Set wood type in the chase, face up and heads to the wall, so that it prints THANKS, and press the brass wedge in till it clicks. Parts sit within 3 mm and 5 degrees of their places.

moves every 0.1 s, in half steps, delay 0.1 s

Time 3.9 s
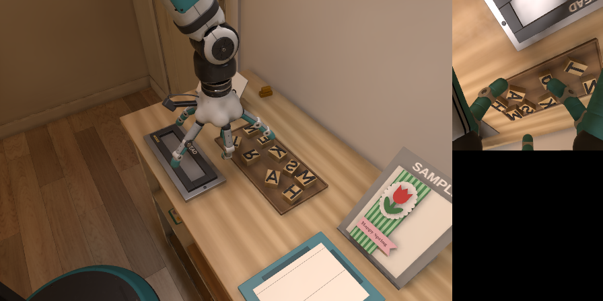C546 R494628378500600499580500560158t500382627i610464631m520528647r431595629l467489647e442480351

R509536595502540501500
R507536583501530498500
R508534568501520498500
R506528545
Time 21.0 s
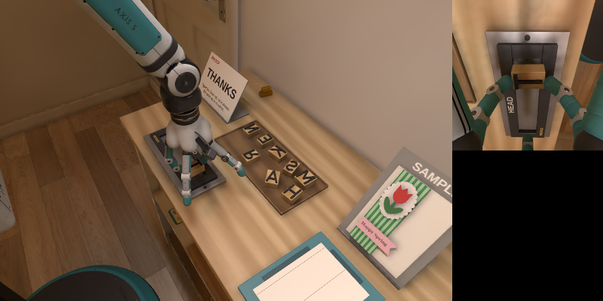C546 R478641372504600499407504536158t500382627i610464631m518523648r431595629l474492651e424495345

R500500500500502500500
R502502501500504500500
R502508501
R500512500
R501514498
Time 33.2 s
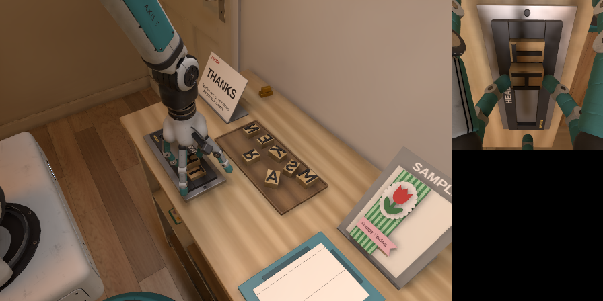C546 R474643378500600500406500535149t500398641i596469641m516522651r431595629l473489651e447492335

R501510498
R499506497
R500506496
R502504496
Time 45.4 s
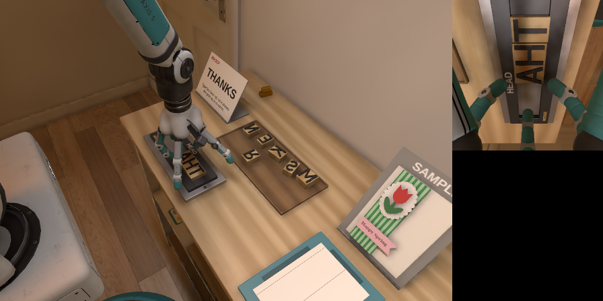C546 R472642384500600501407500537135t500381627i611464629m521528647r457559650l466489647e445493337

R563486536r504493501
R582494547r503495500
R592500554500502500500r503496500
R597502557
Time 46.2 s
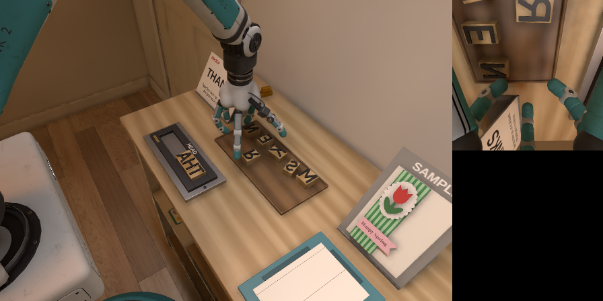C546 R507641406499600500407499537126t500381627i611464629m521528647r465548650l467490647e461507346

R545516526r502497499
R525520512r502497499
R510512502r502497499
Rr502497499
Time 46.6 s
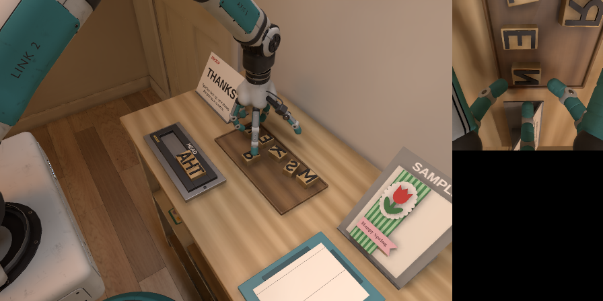C546 R516644411499600500407499537123t500381627i611464629m521528647r467545649l467490647e467516350

Rr502497499
Rr502497499
R498500499r502498499
R498504499r502498499
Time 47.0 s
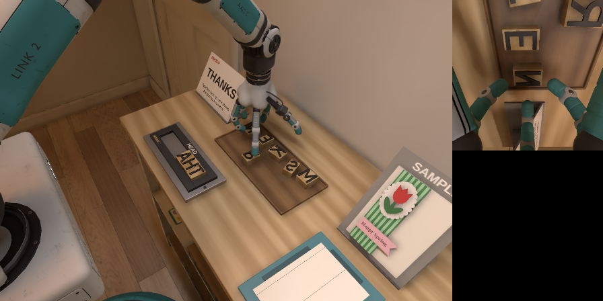C546 R516645411500600500407499537120t500381627i611464629m521528647r470542648l467490647e467516350

R496508500500498500500
R496514498r501499499
R498518499
R501514498
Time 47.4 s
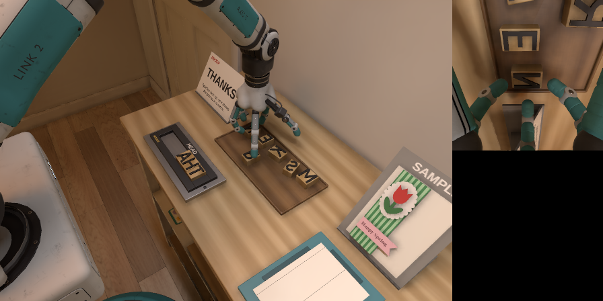C546 R516647411500600500407499536119t500381627i611464629m521528647r471540647l467490647e467517351

R499508497
hold
hold
hold
Rm497496501l504501501
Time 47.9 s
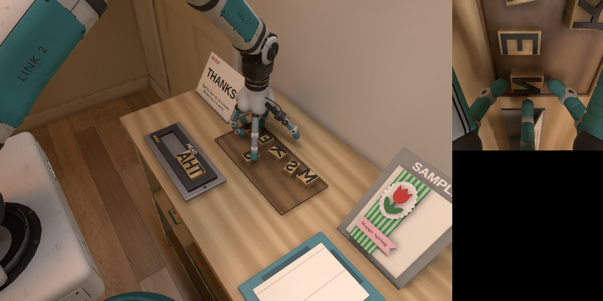C546 R516649411500600500407499537119t500381627i611464629m521528647r471540647l467490647e468519351

hold
Rl504501501
Rm497496501l504501501
Rm497496501l504501501
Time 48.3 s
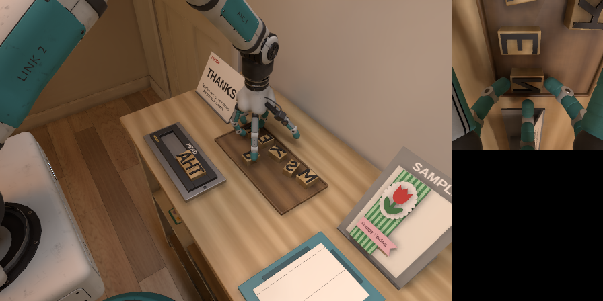C546 R516649411500600500407499537116t500381627i611464629m518524648r471540647l470490648e468519351

Rl504501501
Rm497496501l504502501
Rl504502500
Rm496496500l504502500
Rm495495499l505503500
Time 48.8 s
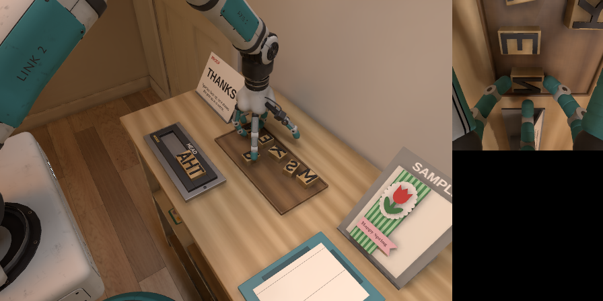C546 R516649411500600500407499537114t500381627i611464629m517522651r471540647l472491650e468519351

Rm495495498
hold
R501496498
R499482497
R495466496
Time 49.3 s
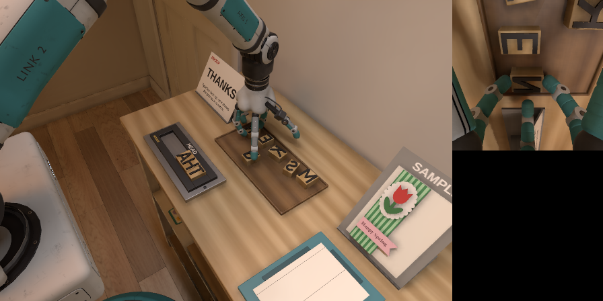C546 R516648411499600500407499537114t500381627i611464629m517522651r471540647l472491652e468519351

R486458491
R475458488
R455466479
R435474469
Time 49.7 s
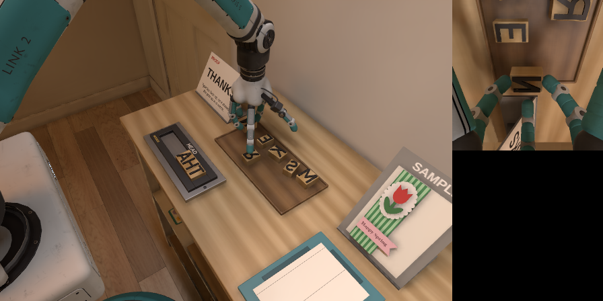C546 R512640410500600501407500537114t500381627i611464629m516522651r471540647l472491652e464513348

R419482462
R409486459
R406490456
R406494456
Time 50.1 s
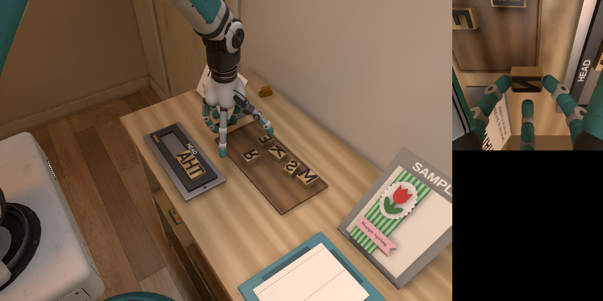C546 R494637402500600501407500537114t500381627i611464629m516522651r471540647l472491652e456502344

R408498457
R411498458
R423502462
R437506468
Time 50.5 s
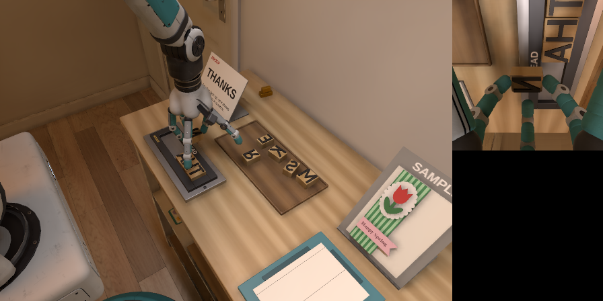C546 R475637394500600501407500537114t500381627i611464629m516522651r471540647l472491652e446494339

R459512479
R477516487
R491512491
hold
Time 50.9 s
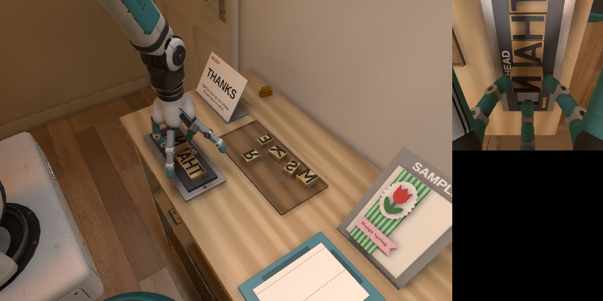C546 R467640390500600500407500537114t500381627i611464629m516522651r471540647l472491652e442492338

R499496497502498501500
hold
hold
R500504500500502500500
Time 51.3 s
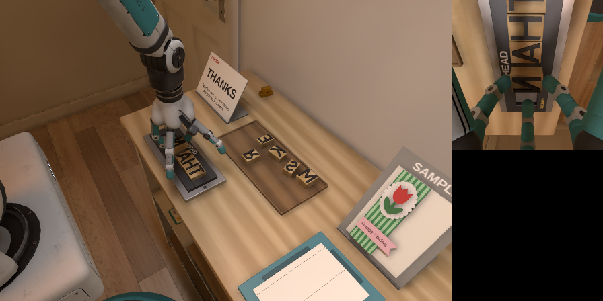C546 R466640390499600501407499536114t500381627i611464629m516522651r471540647l472491652e442492338

R499510502500504500500
R499514502
R500514500
R499514497
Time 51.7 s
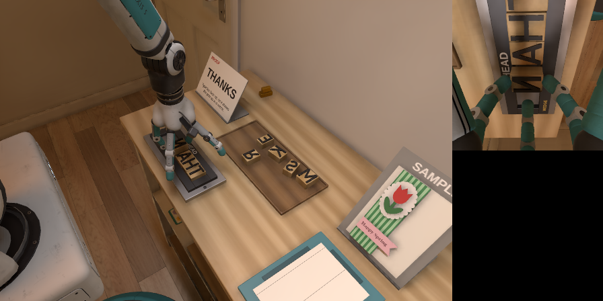C546 R466643391499600501407499537114t500381627i611464629m516522651r471540647l472491652e443494340

R499512497
R499510497
R502506496
R503504495
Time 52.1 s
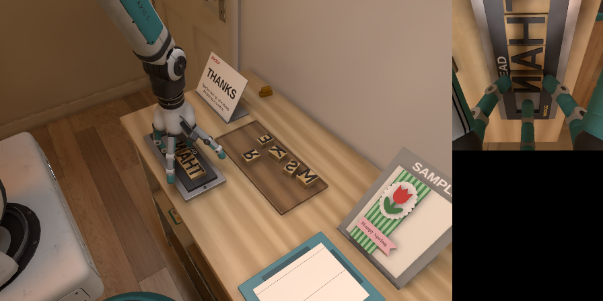C546 R466645391499600501407499537114t500381627i611464629m516522651r471540647l472491652e444495342

R503504493
hold
hold
hold
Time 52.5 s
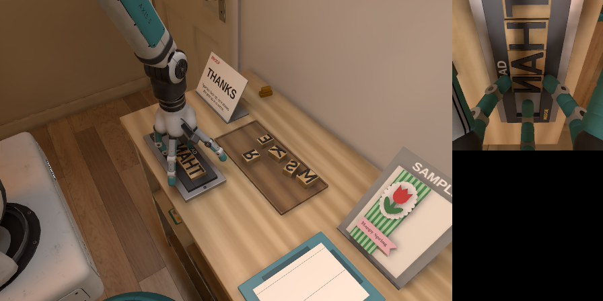C546 R467646390499600501407499537114t500381627i611464629m517522651r471540647l472491652e445496342

Rm502505500r493509501l495499500
Rm501505500
Rm501505500r493509501
Rm502504499r493509500l496499499
Rm503503499r494509499l496498499
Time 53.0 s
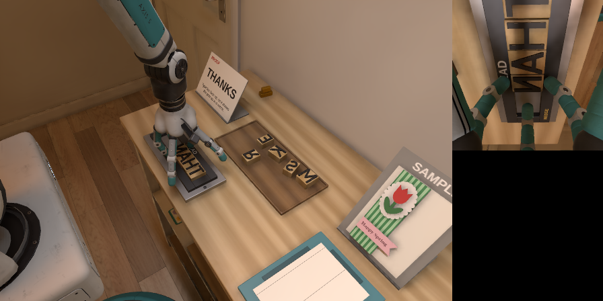C546 R467646390499600501407499537123t500381627i611464629m518526651r465548648l468490652e445496342

Rm504503499r494509499l496498499
Rm503502499r494509499l497499499
Rm501500499r493509498l500500499
Rm499499499r493509498l501501499
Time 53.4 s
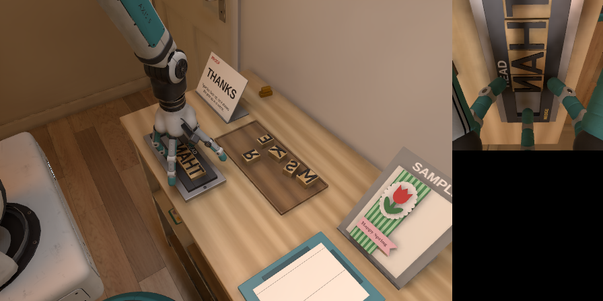C546 R467646390499600501407499537134t500381627i611464629m521529649r458558647l464488650e444496342

Rm499498498r493509497l502501498
Rm499498498r494509497l502501498
Rm499498498r494509496l502501498
R499496497r494509496l503501498
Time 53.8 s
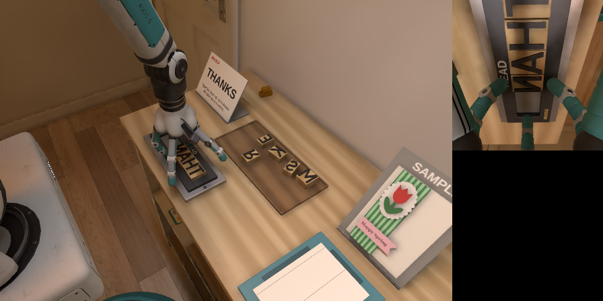C546 R467646390499600501407499537142t500381627i611464629m520527648r450568644l466489648e444496342

R501480498r494509496
R504462497500502500500r494508495
R517448497500514500500r494508495
R535442496500528500500r495507496
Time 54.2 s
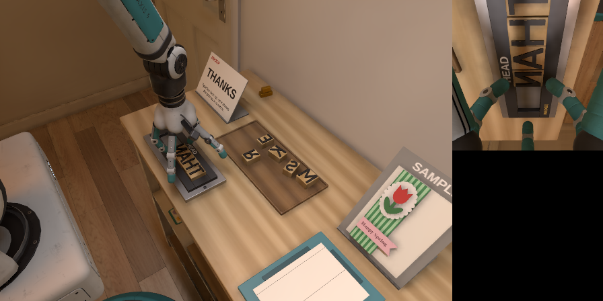C546 R467643390499600501407499538149t500381627i611464629m519526646r444578640l469490647e443494340

R561448498500542500500
R583462497500552500500r497503498
R592484497500558500500r497503498
R589504498500560500500
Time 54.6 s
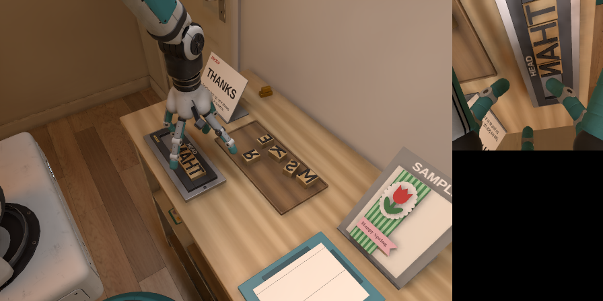C546 R479632390500600501422499563154t500381627i611464629m519526646r439585636l469490647e446491334

R585520498498562499500r498503499
R582524499498562499500r498503499
R583522497500560500500r498503498
R586516496501560498500r498503498
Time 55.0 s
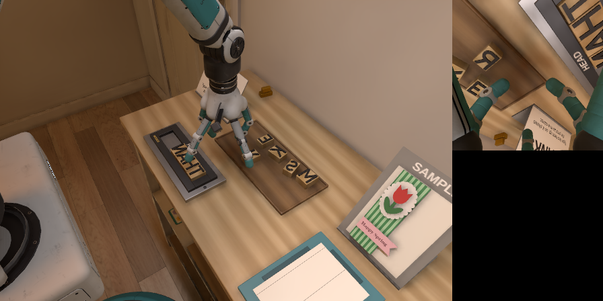C546 R498636390499600500458500591158t500381627i611464629m519526646r435589634l469490647e456497336

R588514495501560498500r497504497
R590514496500558500500r498503498
R580518498500548500500r498503498
R567522498501536498500r499502498
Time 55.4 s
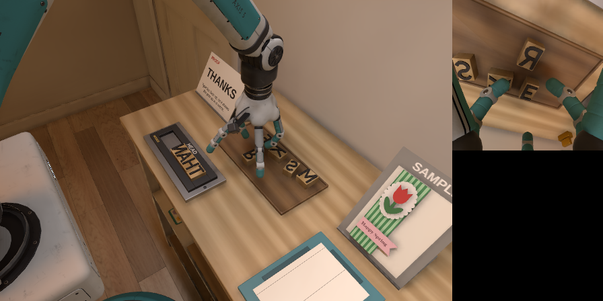C546 R517639389499600500502500600158t500381627i611464629m519526646r432593631l469490647e466504338

R543522498501522498500
R524520496501512498500r499501499
R510510498r499501499
hold
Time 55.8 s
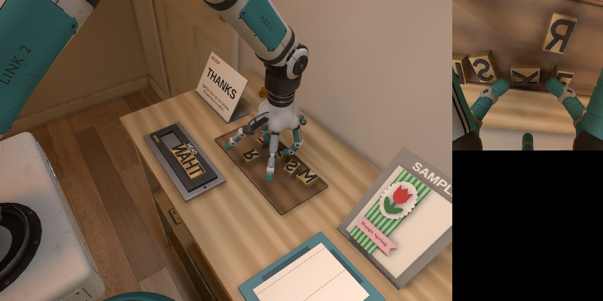C546 R528644389499600501521500598158t500381627i611464629m519526646r432594630l469490647e473511339

R499498497500500500500
R499498497
hold
hold
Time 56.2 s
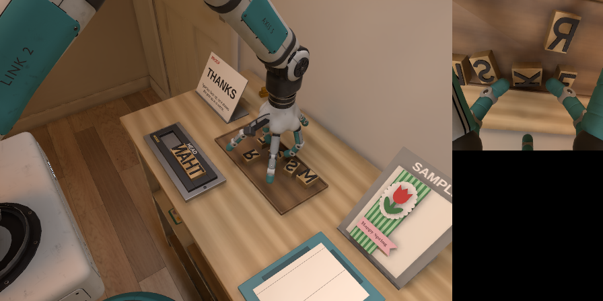C546 R528645389500600500521500598158t500381627i611464629m519526646r431595629l469490647e473512340

R499504497500498500500
R500508496
R500514496500498500500
R499518497
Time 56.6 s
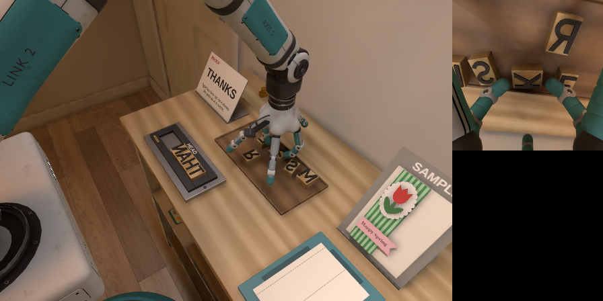C546 R528646389499600500521500598158t500381627i611464629m519526646r431595629l469490647e473512340

R499516497
R499508497
hold
hold
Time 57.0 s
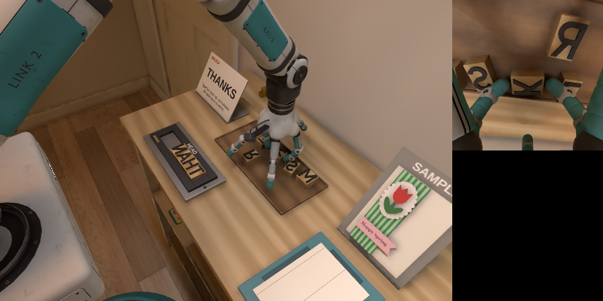C546 R528649389499600500520500598158t500381627i611464629m519526646r431595629l469490647e474514341

Rm497496501l504501501
hold
Rl504501501
Rm497496501l504501501
Rl504501501
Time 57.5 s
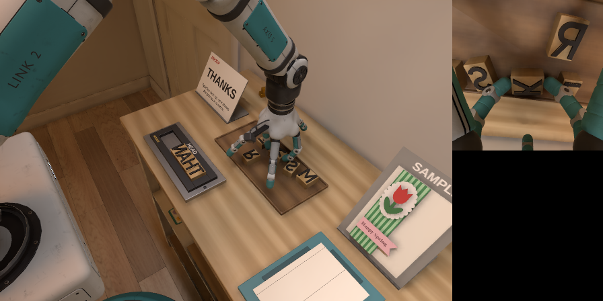C546 R528649389500600500520500598158t500381627i611464629m517523648r431595629l472491648e474514341

Rm496497501l504501501
R499500497
Rm495497500l504502500
Rl505503500
Rm495496499
hold
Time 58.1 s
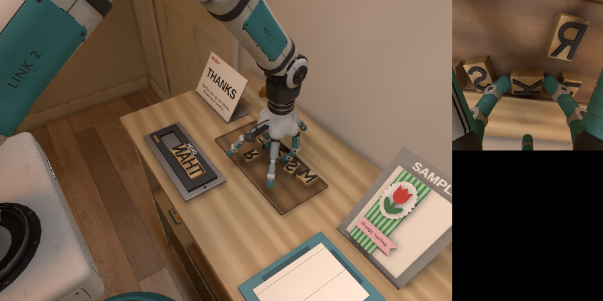C546 R528649389500600500520500598158t500381627i611464629m516523651r431595629l473490651e474514341

hold
R501480498
R498460499500502500500
R486438502500514500500
R467428504500530500500
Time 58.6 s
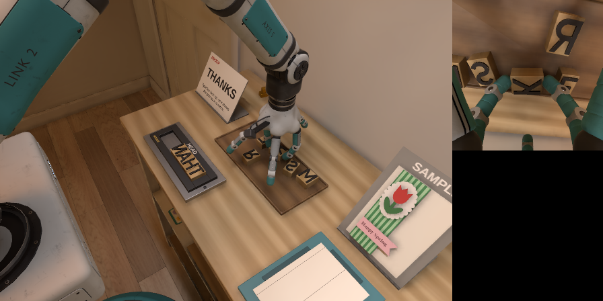C546 R528645389500600500521500598158t500381627i611464629m516523651r431595629l472490652e473512340

R443430509500546500500
R424446511500558500500
R414470513500562500500
R413490512500564500500
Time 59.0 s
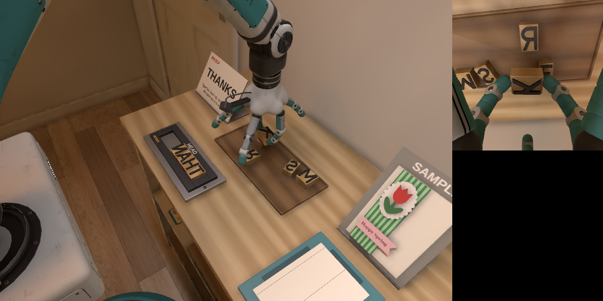C546 R517632391500600500550500587158t500381627i611464629m516523651r431595629l472490652e463501336

R414504513501564503500
R417512512501564503500
R422516512499564502500
R422518512500564500500
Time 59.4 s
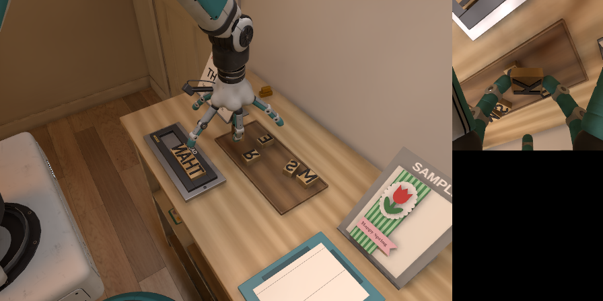C546 R498632394500600500584500554158t500381627i611464629m516523651r431595629l472490652e455497337

R419516513502564501500
R416510514502562501500
R412506514501562503500
R409504515502562501500
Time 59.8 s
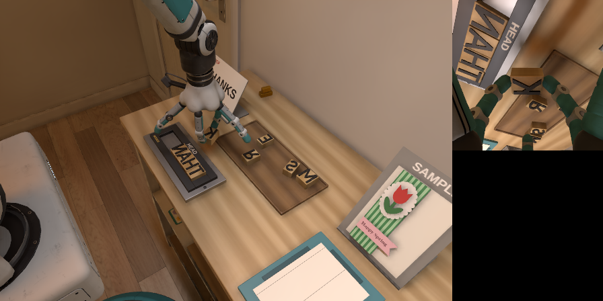C546 R481636398500600500600500510158t500381627i611464629m516523651r431595629l472490652e448496340

R414506513500554500500
R426508512499542502500
R447514508501528503500
R470518503502514501500
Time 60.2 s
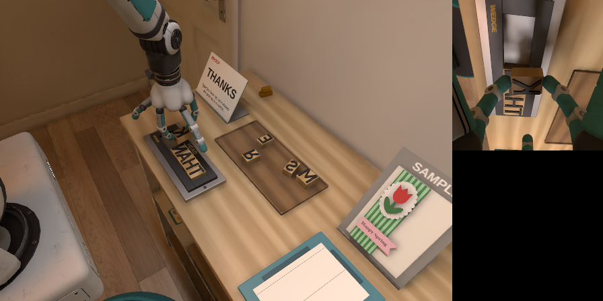C546 R463638401500600500596500471158t500381627i611464629m516523651r431595629l472490652e440495343

R487512499
hold
hold
R501502498500502500500
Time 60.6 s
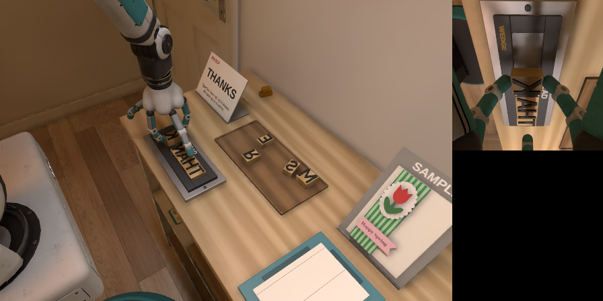C546 R459640402500600500594500465158t500381627i611464629m516523651r431595629l472490652e439496345

R500508500
R498510499
R499510497
R500512496
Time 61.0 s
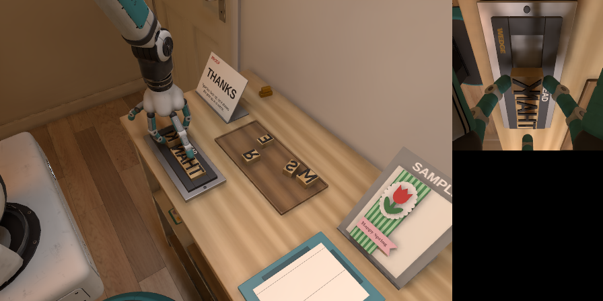C546 R459642403500600500593500464158t500381627i611464629m516523651r431595629l472490652e439497346

R501512498
R501510498
R499506497
R501504494
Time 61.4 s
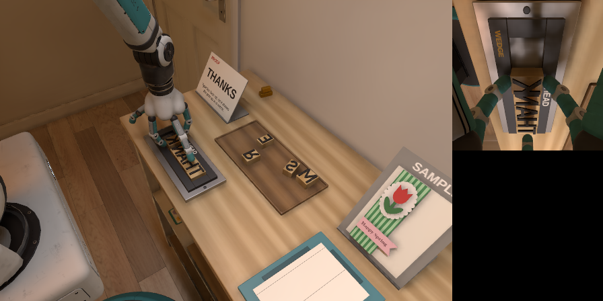C546 R459645402500600500593500464158t500381627i611464629m516523651r431595629l472490652e440498347

R504504491
hold
hold
hold
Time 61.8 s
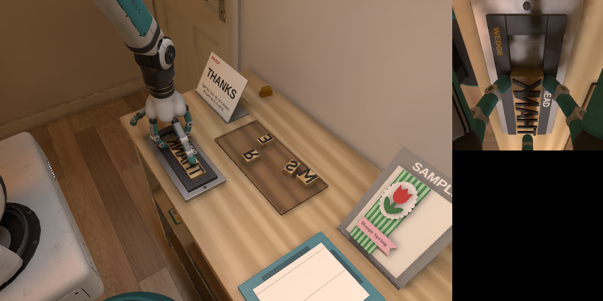C546 R460646402500600500593500464158t500381627i611464629m516523651r431595629l472490652e440499348

Rm502503500l495500499
Rm503505501
Rm504505500l495501499
Rl495499499
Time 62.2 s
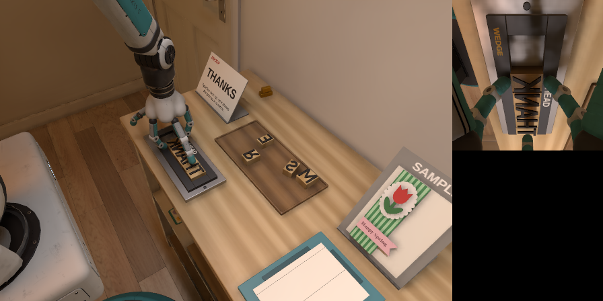C546 R460646402500600500593500464158t500381627i611464629m518525651r431595629l469491651e440499348

Rm503504499l496498499
Rm503504499l496497499
Rl497498499
Rm502502499l499499499
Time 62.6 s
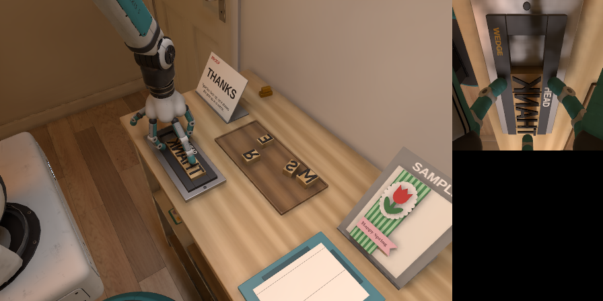C546 R460646402500600500593500464158t500381627i611464629m521530650r431595629l465489649e440499348

Rm501501499l501500499
Rm500500499l502501498
Rm499499498l502501498
Rl502501498
R499496497m499498498
R500482496m499498499
R504468495m499499499
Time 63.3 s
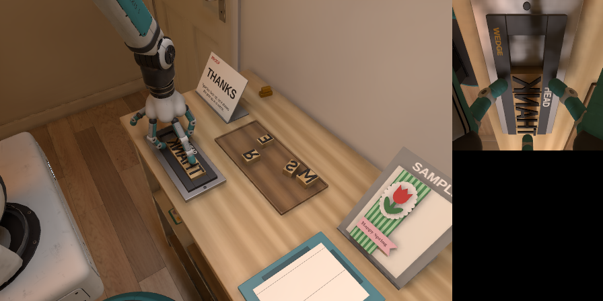C546 R460646402500600500593500464158t500381627i611464629m521529648r431595629l467489646e440499348

R519464491
R539472487
R562482481
R581488474
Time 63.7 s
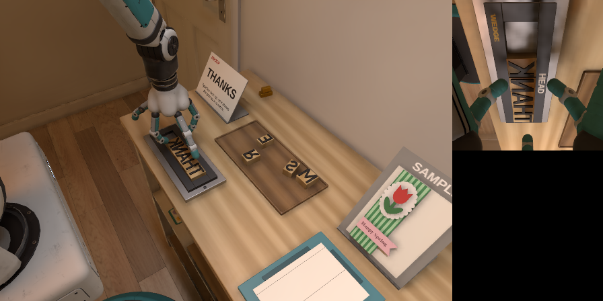C546 R464640400500600500593500464158t500381627i611464629m520528647r431595629l467490646e441495343

R593492471500498500500
R599496469500494500500
R599500469500488500500
R599500469501484498500
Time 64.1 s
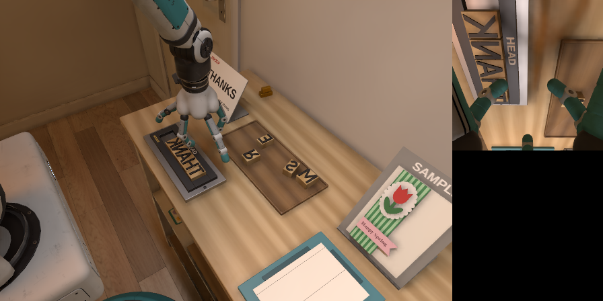C546 R483638395499600500594501466158t500381627i611464629m520528647r431595629l467490646e450496340

R599504469499482497500
R599504469499482497500
R598504471500482500500
R598502471500480500500
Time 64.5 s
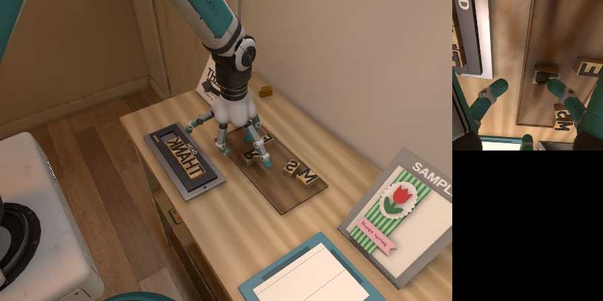C546 R504639388500600500598500478158t500381627i611464629m520528647r431595629l467490646e460500338

R598504471501482498500
R595506472501484498500
R583510475501486498500
R566514478499490497500
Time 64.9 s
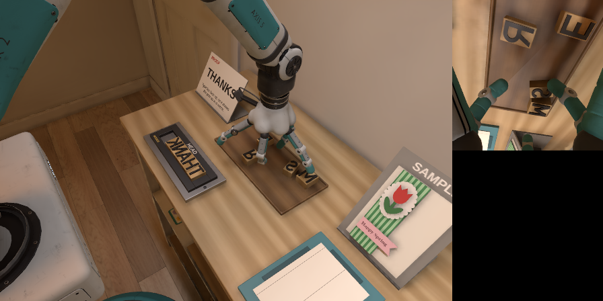C546 R525641383499600501600501491158t500381627i611464629m520528647r431595629l467490646e470506335

R544516485499494497500
R524516491
R510510493
hold
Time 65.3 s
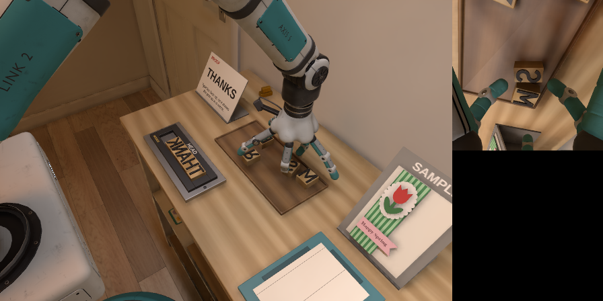C546 R536644379500600500600500497158t500381627i611464629m520528647r431595629l467490646e476511335

hold
hold
hold
R499502502
R499508502
